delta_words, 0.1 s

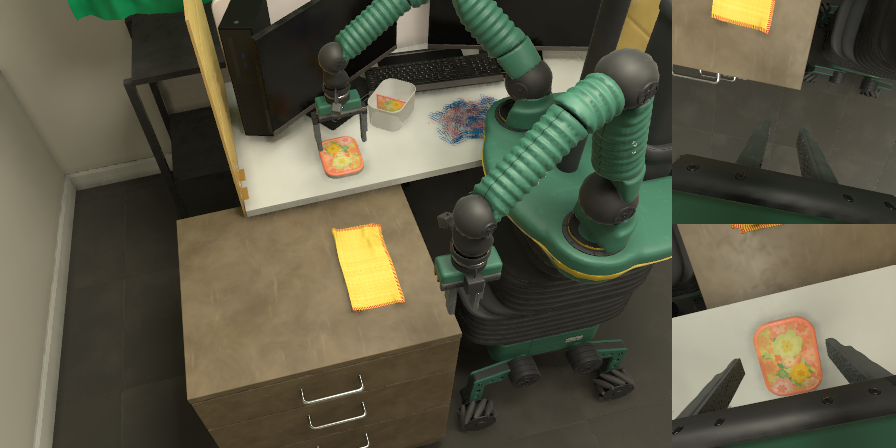R -71 1075 1205, 0 100 0, -97 0 -22, 110. L 168 1003 629, 0 100 0, 98 0 19, 36. Base. Camera 1176, -6 76 65, 100 8 0

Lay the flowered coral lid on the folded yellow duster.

R right 2 down 7 near 5 L right 0
